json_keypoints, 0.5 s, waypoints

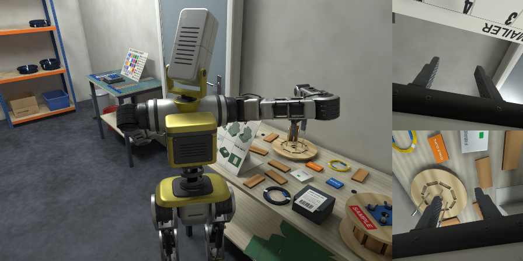R 182 -547 999, 7 -9 -99, -45 89 -11, 61. L 312 -225 1122, 50 -87 0, 87 50 0, 65. Base. Camera -932 86 1620, 88 -11 -46, -13 -99 -2
{"right": {"points": [173.3, -536.5, 1118.2, 200.4, -583.0, 1003.5, 163.9, -511.1, 994.4]}, "left": {"points": [251.4, -120.8, 1122.1, 348.4, -203.4, 1121.9, 274.7, -246.0, 1121.6]}, "base": [0.0, 0.0, 0.000]}

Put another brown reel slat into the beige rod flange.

{"right": {"points": [144.8, -519.1, 1077.9, 176.6, -548.7, 958.9, 142.0, -475.2, 959.1]}, "left": {"points": [256.0, -119.8, 1124.1, 352.8, -202.3, 1127.7, 279.4, -244.9, 1121.4]}}
